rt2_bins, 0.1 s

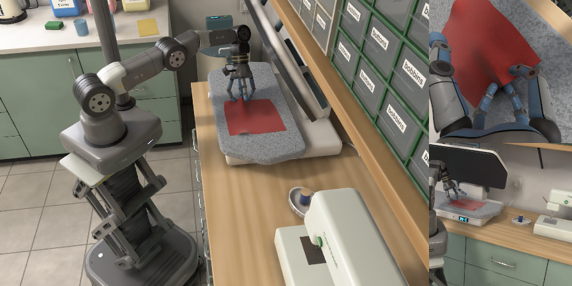R 270 440 109, 34 -34 -88, -60 64 -48, 97, tips 0 -95 109, 28 0 123, 0 16 124, -17 0 123. Camera 898 -470 897, -48 56 -67, 78 62 -3

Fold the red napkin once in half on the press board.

0 129 126 128 128 128 128 47 128 128 128 128 128 128 128 129 127 128 128 128
